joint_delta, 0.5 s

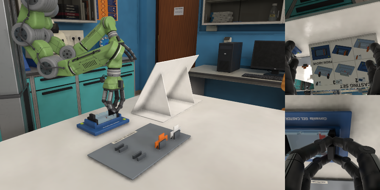R joints 28 -27 49 88 117 146 60, 347 -359 962, -6 -5 -100, 85 52 -7, 0, tips 20 -6 145, 18 7 145, -18 6 145, -18 -10 146. L joints -10 -14 54 92 153 141 -11, 483 19 1130, 24 -48 -84, 93 35 7, 126, tips 18 74 147, 18 -74 147, -18 -74 147, -18 74 147. Torso joints 848. Base. Camera 179 -1302 1297, 30 91 -28, 95 -31 0

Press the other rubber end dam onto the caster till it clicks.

R499514469503522473523500t499522487i500469479m500469479r500532479 L498505499495499500501500 T499 B500500500
